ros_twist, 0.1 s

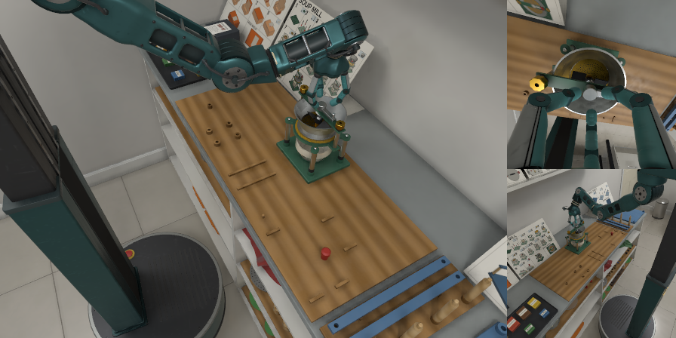R 613 -14 241, -1 -3 -100, -18 -98 3, 37, tips 0 -27 152, 23 13 152, -24 14 152. Base. Camera 147 -682 864, 24 61 -76, 93 -36 0

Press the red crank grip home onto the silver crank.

twist: {linear: {x: -0.052, y: -0.132, z: 0.001}, angular: {x: 0.00, y: 0.00, z: -0.68}}
gripper: {position: 0.037}
thumb: {thumb_x: 0.000, thumb_y: 0.000, thumb_z: 0.000}
index: {index_x: 0.000, index_y: 0.000, index_z: 0.000}
middle: {middle_x: 0.000, middle_y: 0.000, middle_z: 0.000}
cmd_vel: {linear: {x: 0.000, y: 0.000}, angular: {z: 0.00}}
